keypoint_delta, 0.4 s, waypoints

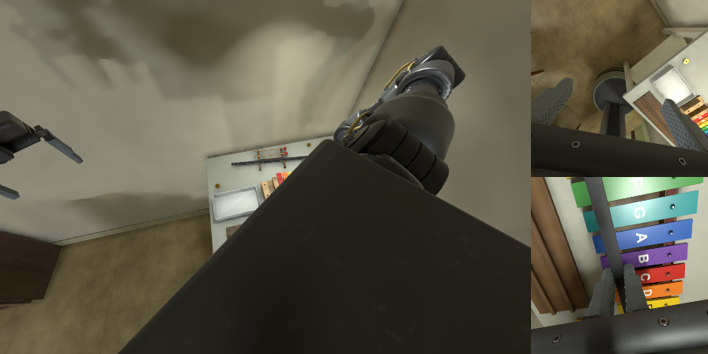R 274 721 445, 0 100 0, -29 0 96, 13. L -473 315 209, 0 100 0, 66 0 75, 110. Base. Head -49 57. Camera 819, 0 84 54, 100 0 0

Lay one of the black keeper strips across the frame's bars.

R502507499499500504502500496 L500500500 B500500500 E501500
